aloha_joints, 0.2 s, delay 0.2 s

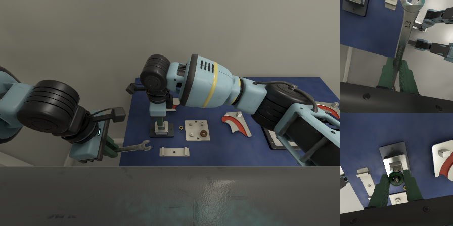R joints 82 6 -79 89 69 -97 -11, 423 36 90, 0 0 -100, 100 0 0, 27. L joints 104 55 -99 143 83 -73 3, 278 160 143, 1 -21 -98, -100 -7 0, 12. Torso joints 497. Base. Head 0 54. Camera 114 0 551, 59 0 -81, 0 -100 0
[1.810, 0.960, -1.727, 2.501, 1.453, -1.271, 0.044, 0.11, 1.436, 0.112, -1.380, 1.548, 1.213, -1.701, -0.192, 0.25, 0.497, 0.000, 0.000, 0.000, 0.000, 0.944]

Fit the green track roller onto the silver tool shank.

[1.810, 0.960, -1.727, 2.502, 1.454, -1.270, 0.044, 0.00, 1.423, 0.135, -1.364, 1.573, 1.213, -1.676, -0.197, 0.19, 0.497, 0.000, 0.000, 0.000, 0.000, 0.943]
